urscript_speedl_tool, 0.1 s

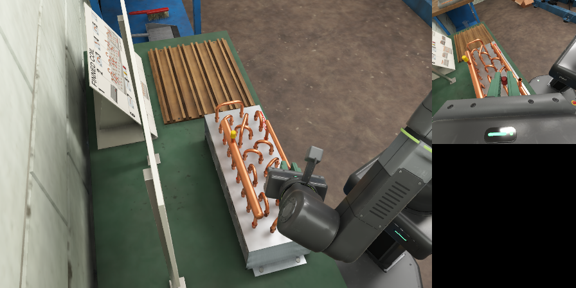R 164 660 462, 7 54 84, 99 9 -14, 12. Base. Camera 926, 1 78 62, 100 -1 0

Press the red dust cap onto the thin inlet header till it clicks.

speedl(in_tool([0.036, 0.091, 0.012, -0.14, 0.02, -0.18]), a=5)
rq_move(255)
set_base([0.000, 0.000, 0.00])
